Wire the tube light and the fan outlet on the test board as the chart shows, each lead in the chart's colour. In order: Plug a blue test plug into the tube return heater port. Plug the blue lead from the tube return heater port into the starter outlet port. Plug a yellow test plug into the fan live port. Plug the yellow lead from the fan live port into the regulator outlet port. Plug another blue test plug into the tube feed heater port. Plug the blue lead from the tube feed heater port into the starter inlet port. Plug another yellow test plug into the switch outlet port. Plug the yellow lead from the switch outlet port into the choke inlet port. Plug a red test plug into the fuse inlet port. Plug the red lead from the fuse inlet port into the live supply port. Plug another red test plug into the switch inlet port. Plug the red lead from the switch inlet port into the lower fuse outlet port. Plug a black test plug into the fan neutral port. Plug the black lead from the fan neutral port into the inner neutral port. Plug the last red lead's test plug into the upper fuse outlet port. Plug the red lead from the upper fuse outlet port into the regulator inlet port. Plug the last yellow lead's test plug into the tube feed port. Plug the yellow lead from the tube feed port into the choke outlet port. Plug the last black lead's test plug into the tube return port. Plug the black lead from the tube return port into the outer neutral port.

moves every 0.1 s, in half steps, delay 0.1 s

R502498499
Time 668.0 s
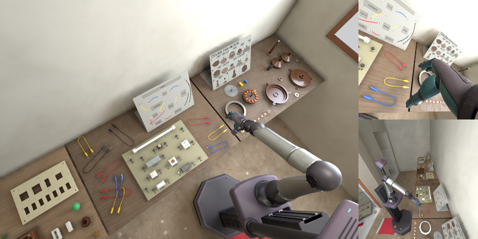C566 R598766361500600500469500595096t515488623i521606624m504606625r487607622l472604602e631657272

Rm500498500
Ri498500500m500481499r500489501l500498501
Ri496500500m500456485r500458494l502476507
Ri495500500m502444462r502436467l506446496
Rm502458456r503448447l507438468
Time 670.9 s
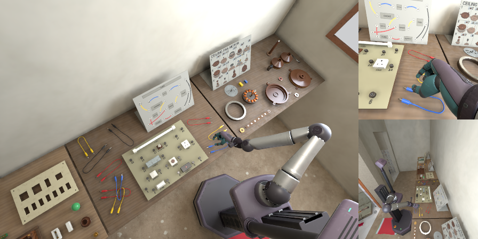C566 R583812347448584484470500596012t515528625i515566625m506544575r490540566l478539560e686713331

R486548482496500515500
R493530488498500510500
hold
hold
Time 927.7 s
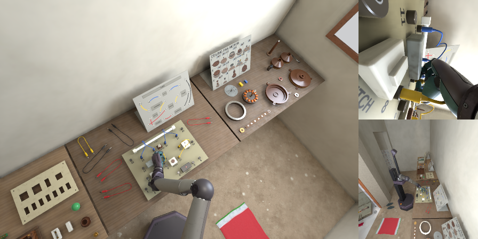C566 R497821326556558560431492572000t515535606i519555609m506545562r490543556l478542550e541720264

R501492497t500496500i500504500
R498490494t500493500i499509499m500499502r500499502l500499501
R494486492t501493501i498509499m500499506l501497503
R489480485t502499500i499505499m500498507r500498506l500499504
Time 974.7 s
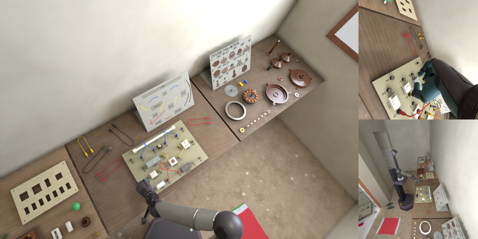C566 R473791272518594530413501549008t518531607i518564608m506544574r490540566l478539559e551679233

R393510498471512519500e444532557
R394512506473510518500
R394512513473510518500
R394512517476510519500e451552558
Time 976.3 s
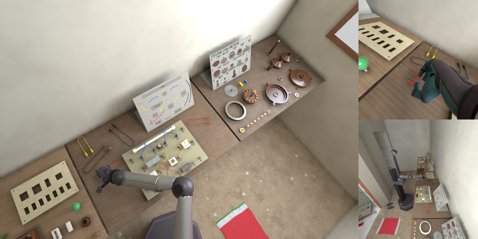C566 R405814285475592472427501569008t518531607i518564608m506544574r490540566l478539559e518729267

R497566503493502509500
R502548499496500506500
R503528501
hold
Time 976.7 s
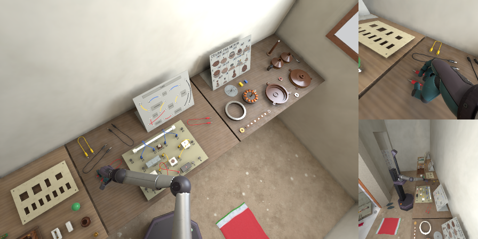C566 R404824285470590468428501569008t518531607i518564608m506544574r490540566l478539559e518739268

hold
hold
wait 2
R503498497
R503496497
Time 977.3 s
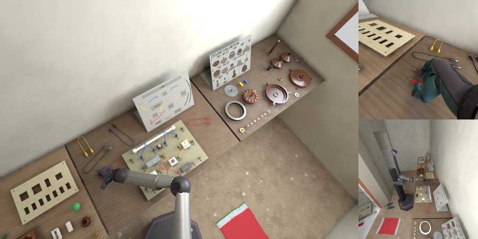C566 R404825286470590468428500569008t518531607i518564608m506544574r490540566l478539559e518739268

R504496498
R504496498
hold
hold
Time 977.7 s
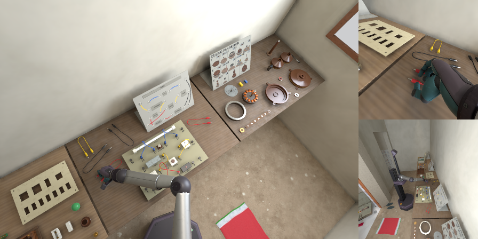C566 R404825285470590468428500569008t518531607i518564608m506544574r490540566l478539559e519739268

hold
R501502497
R498508496500498500500
R498516496500496500500
R498522496
R502522499
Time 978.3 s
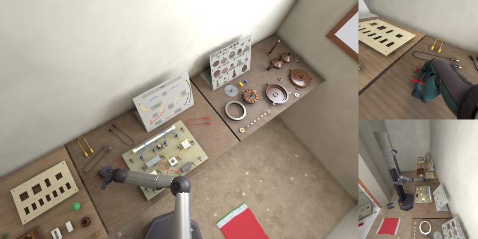C566 R404827285470590467427501568008t518531607i518564608m506544574r490540566l478539559e518742268

R502518499
R501514497
R499510498
hold
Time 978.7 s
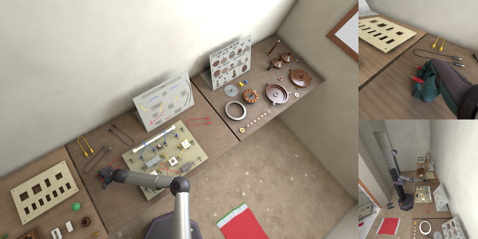C566 R404830285470590467427500568008t518531607i518564608m506544574r490540566l478539559e518744269

R502502499
hold
Rt499500500
hold
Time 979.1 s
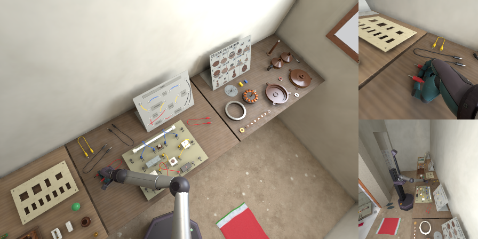C566 R403831285470590467427500568008t518531607i518564608m506544574r490540566l478539559e518744268

hold
Ri500499500
Rt499499500
hold
hold
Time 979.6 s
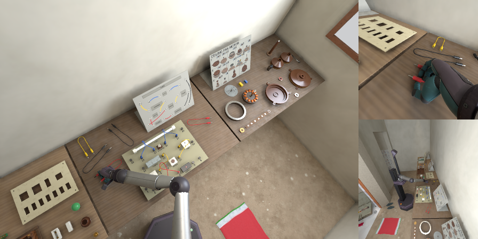C566 R404831285470590467427500568008t518531606i518564608m506544574r490540566l478539559e518744268

Rt499499500
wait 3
Rt500504500i500495500
R502502499
hold
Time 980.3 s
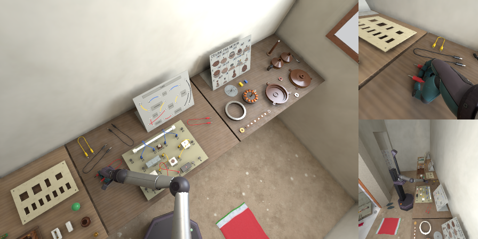C566 R404831285470590467427500568006t517532606i518562608m506544574r490540566l478539559e518744268

R501500497t500503500i501495500
Ri501495500
Rt500498500i500499500
Rt500500499i500499499m500500499r500500499l501500499
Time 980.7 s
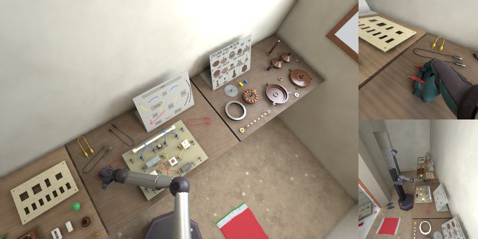C566 R404831285470590467427500568001t518534606i519558608m506544574r490540566l478539559e518744268

Rt500502498i500498498m500500497r500500497l501500497
hold
Rt500503499i500496499m500500497r500500497
Rt500501500i500497500m500500497r500500497l500500498
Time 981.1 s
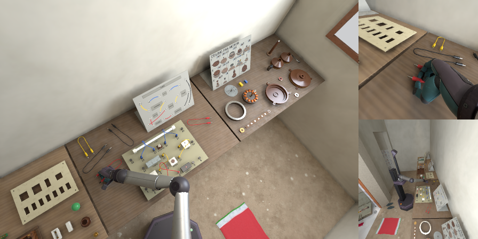C566 R404831285470590467427500568001t518535605i519557607m506544572r490540564l479539557e518744268

Ri500498500m500500497l500500498
Rm500500497r500501498l500501498
hold
Ri500498499r500501499
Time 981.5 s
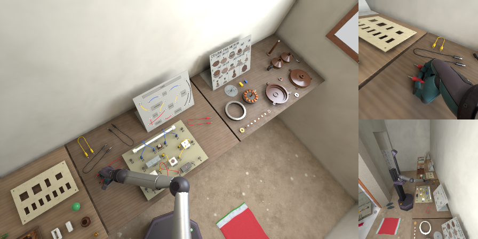C566 R404831285470590467427500568001t518534606i518557608m506544568r490540561l479540555e518744268

Rt501502499i501497498m500500499r500501499
R502498499t501504499i501496498m500500498r500501498l500500499
R502496499l500501498
R502490499t500502499i500497499
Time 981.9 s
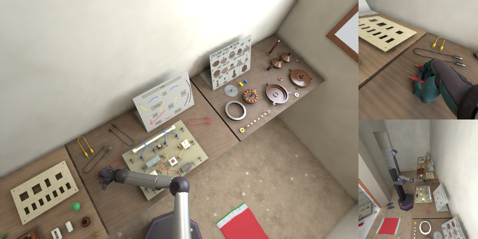C566 R404831285470590467427500568001t518535606i519557607m506544566r490541559l479541553e518744268

R501486497m500500501l501500500
R501480497t500502499r500500501l500499501
R502476499m500500502l500499502
R502476499
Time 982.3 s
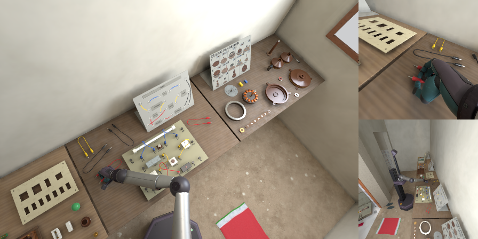C566 R404829285470590467427500568001t518535606i518557608m506544567r490541559l479540553e518743268

R504482498
hold
R502494499
hold
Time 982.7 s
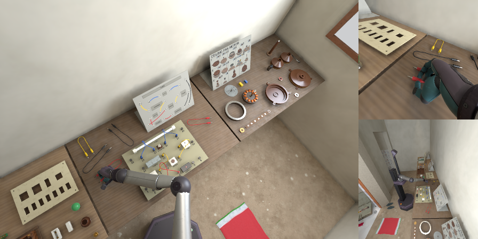C566 R404826285470590467427500568001t518535606i518557608m506544568r490542560l478540555e519741268

hold
hold
R501492497t500504499i501495498
R503486497t500506498i501494497m500500498r500501499l500501498
R503480497m500500497r500501498
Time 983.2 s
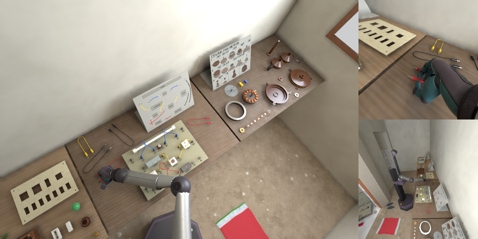C566 R404826285470590467427500568001t518535606i519556608m506544568r490542560l478540555e519741268

R504480498t501506497i501493497r500501497
R502482499m500501498l500501498
R500486500m500501498
Rr499501499
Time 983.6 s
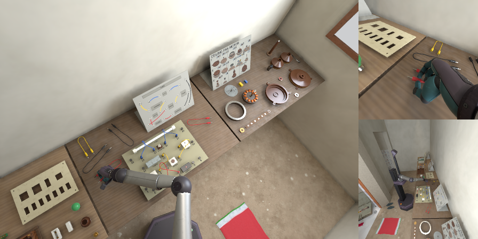C566 R404823285470590467427500568000t518535606i519556608m506544564r490543557l478542552e519739268

hold
hold
hold
hold
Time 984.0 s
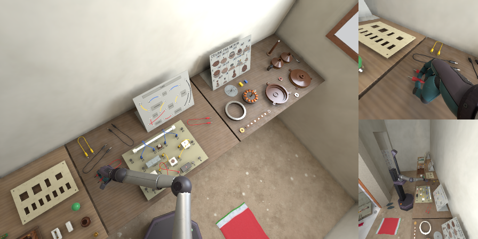C566 R403822285470590467427500568001t518535606i519556608m506545563r489543556l478542551e519739268

hold
hold
hold
hold
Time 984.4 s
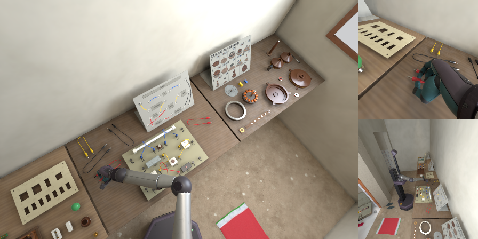C566 R403822285470590467427500568001t518535606i519556608m506545563r489543556l478542551e519739268

hold
hold
hold
hold
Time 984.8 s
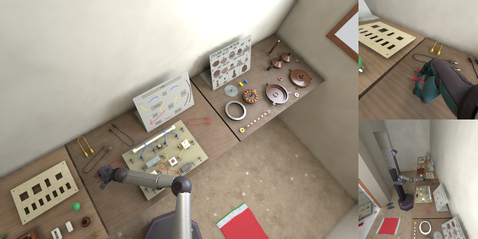C566 R403822285470590467427500568001t518535606i519556608m506545563r489543556l478542551e519739268

hold
hold
hold
hold
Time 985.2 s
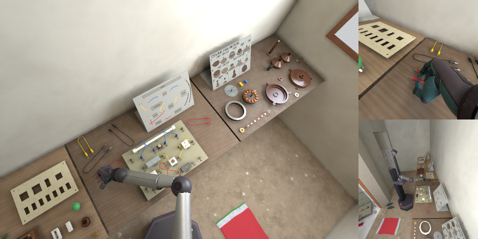C566 R403822285470590467427500568001t518535606i519556608m506545563r489543556l478542551e519739268

hold
hold
hold
hold
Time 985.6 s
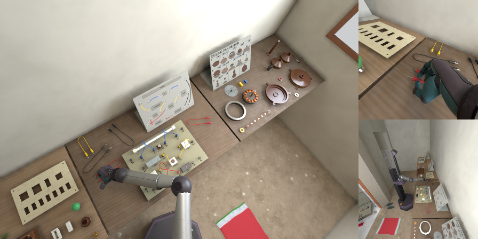C566 R403822285470590467427500568001t518535606i519556608m506545563r489543556l478542551e519739268

hold
hold
hold
hold
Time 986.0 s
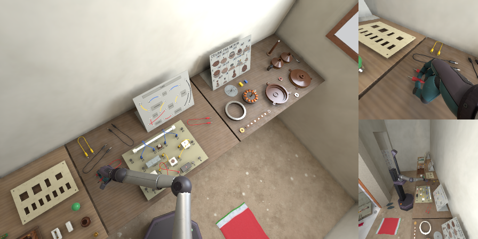C566 R403822285470590467427500568001t518535606i519556608m506545563r489543556l478542551e519739268

hold
hold
hold
hold
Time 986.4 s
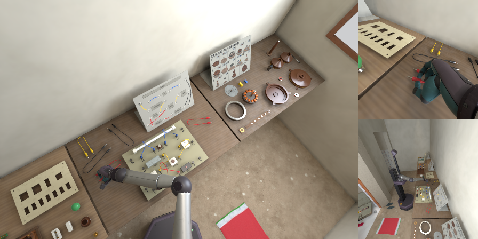C566 R403822285470590467427500568001t518535606i519556608m506545563r489543556l478542551e519739268

hold
hold
hold
hold
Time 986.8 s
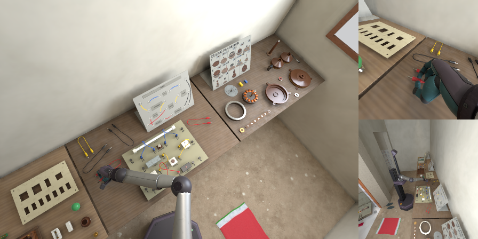C566 R403822285470590467427500568001t518535606i519556608m506545563r489543556l478542551e519739268

hold
hold
hold
hold
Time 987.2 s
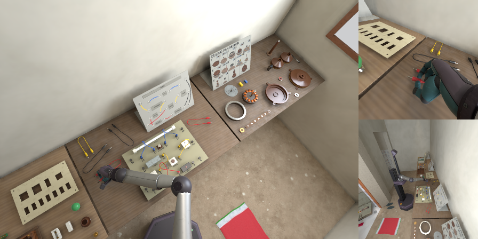C566 R403822285470590467427500568001t518535606i519556608m506545563r489543556l478542551e519739268

hold
hold
hold
hold
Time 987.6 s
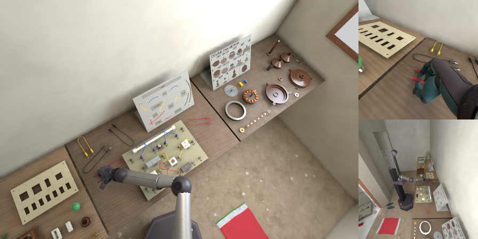C566 R403822285470590467427500568001t518535606i519556608m506545563r489543556l478542551e519739268

hold
hold
hold
hold
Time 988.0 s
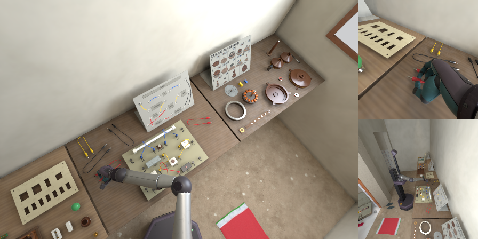C566 R403822285470590467427500568001t518535606i519556608m506545563r489543556l478542551e519739268

hold
hold
hold
hold
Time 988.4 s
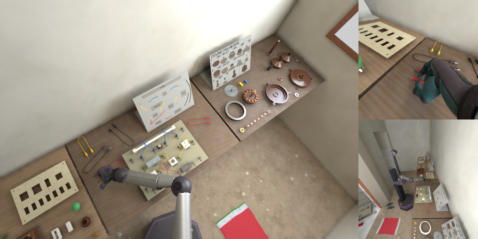C566 R403822285470590467427500568001t518535606i519556608m506545563r489543556l478542551e519739268

hold
hold
hold
hold
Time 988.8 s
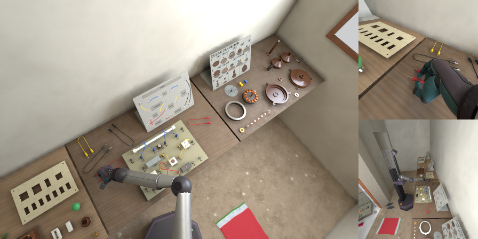C566 R403822285470590467427500568001t518535606i519556608m506545563r489543556l478542551e519739268

hold
hold
hold
R504496498
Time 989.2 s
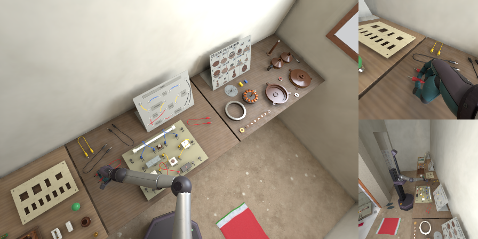C566 R403822285470590467427500568001t518535606i519556608m506545563r489543556l478542551e519739268

R506486493504500498500
R509474490507500495500
R514458481513498490500
R519446474517498484500
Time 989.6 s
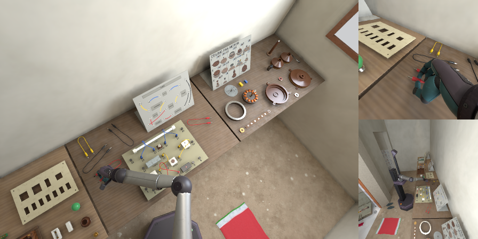C566 R404820285472591469427500568001t518535606i519556608m506545563r489543556l478542551e519733268

R526440469522498480500
R532440467524498479500t501507497i502492495r500500499
R538446466527498477500t501509496i502491494
R543454464528496475500t501510495i502490493
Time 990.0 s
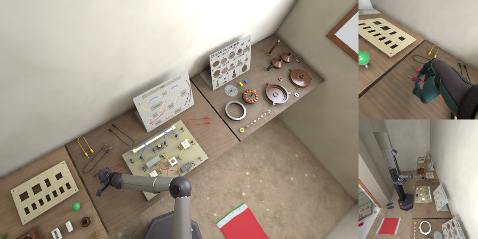C566 R409811280482596480426500567000t518535606i519556608m506545563r489543556l478542551e516714263

R548460464528496475500t502512495i502489493
R554466464528496475500t502513494i503488492
R558470467529496477500i503487491
R560472468527494477500t502513493
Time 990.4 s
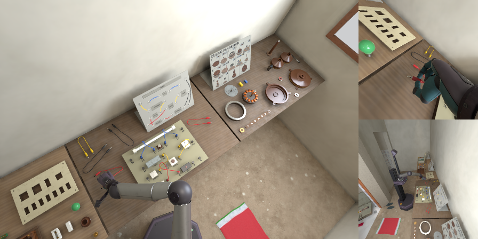C566 R417805275496600496424500565000t518535606i519556608m506545563r490543556l478542551e514701257

R561476470527494477500
R564478472527494476500
R567484478528494475500
R568488482530494474500
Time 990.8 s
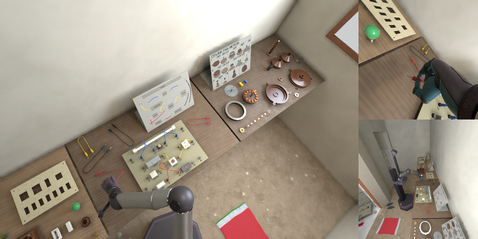C566 R427801271509599512422499563000t518535606i519556608m506545563r490543556l478542551e514692252

R569492492533494475500
R568496501535494474500t501512494i502488492e490478481
R567496510537494473500t502513493i503487491
R565498516537494473500t501509496i501490494m500500499
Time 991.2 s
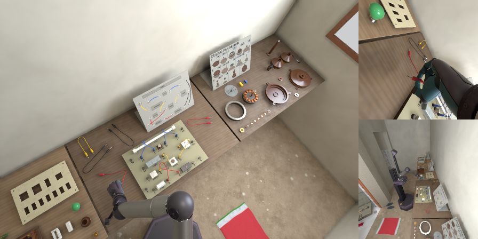C566 R439800271522593531420499560000t518535606i520556608m506545563r490543556l478542551e513687248

R564500518535494474500t501505498i499493496
R562504519535494474500i501494496
R563504521534496477500e483508505
R562504523534496477500
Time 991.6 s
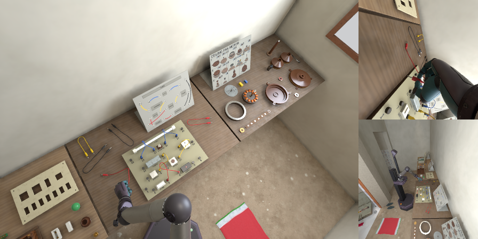C566 R450800275534580549418500557000t518535606i519556608m506545562r490543556l478542551e509687247

R565504524532496478500
R568504527533494480500
R565506529531494480500
R562510532530496483500e493528520
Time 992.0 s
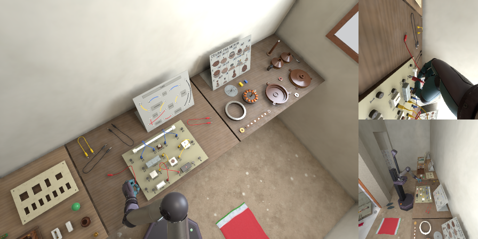C566 R461800280541565564416500554000t518535606i519556607m506545562r490543556l478542551e507689248

R559516536527496486500
R555524537525496487500
R547534534521496489500
R537542530518498492500
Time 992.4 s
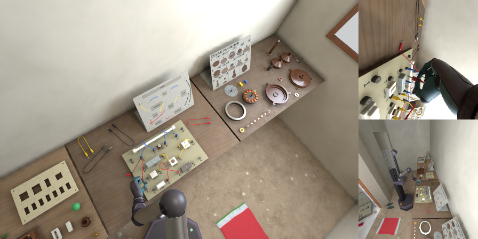C566 R470802286544551574415499552000t518535606i519556607m506545562r490543556l478542551e506695253

R524548520513498494500
R515548511
R508540503e491546525
R504530500
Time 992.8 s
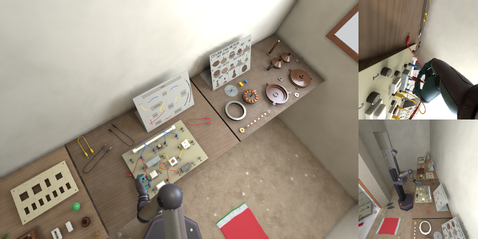C566 R474810290545544577414498551000t518535606i519556607m506545562r490543556l478542551e504704257

R502516499
hold
hold
R501500497
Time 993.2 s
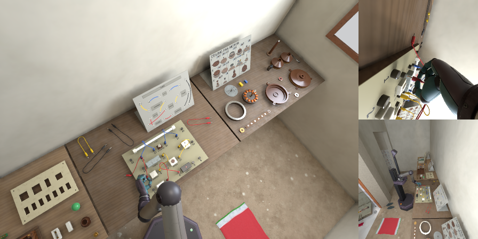C566 R474813290545544578414498551000t518535606i519556607m506545562r490543556l478542551e503707259

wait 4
R504500498
hold
R506500498
hold
R504502498
R502504499
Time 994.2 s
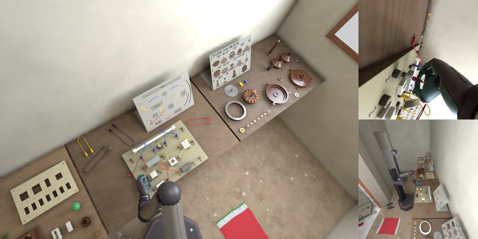C566 R474813290545544578414498551000t518535606i519556607m506545562r490543556l478542551e503707259

R500506500
R500506500
R502506499
R502506499
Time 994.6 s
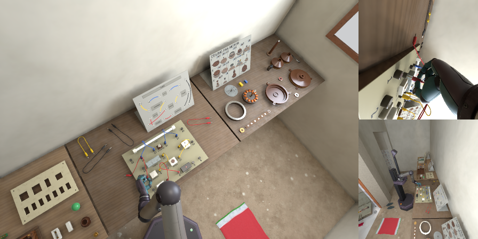C566 R474814290545544577414498551000t518535606i519556607m506545562r490543556l478542551e503708259

R501506497
R499506498
hold
R502502499t500507497i501494497
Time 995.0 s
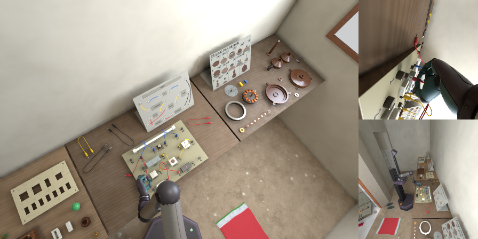C566 R474816290545544578414498551000t518535606i519556607m506545562r490543556l478542551e502710260

Rt501509496i502492496
Rt502510495i502491495
Rt502511494i502490494
Rt502512494i502488493
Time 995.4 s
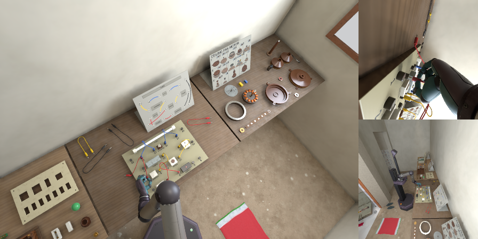C566 R474816290545544578414498551000t518535606i520556608m506545562r490543556l478542551e502710260

Rt502514493i502487492
hold
Rt503518490i504484489m500500501
Rt503518489i504483488
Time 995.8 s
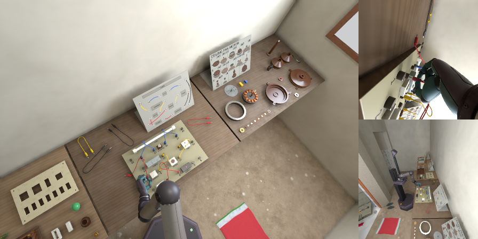C566 R474816290545544577414498551000t517536606i519556608m506545563r490543556l478542551e503710260

Rt503519489i504482488
R502504499
hold
R501506497
R501506497
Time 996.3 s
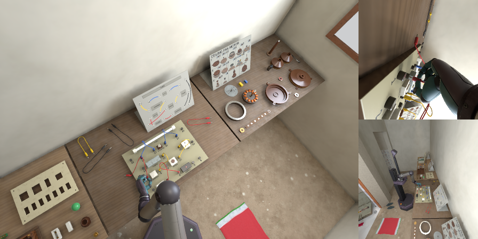C566 R474816290545544578414498551000t517536606i519556608m506545563r490543556l478542551e502710260

R501508497
R502508499
R504508498
R504508498
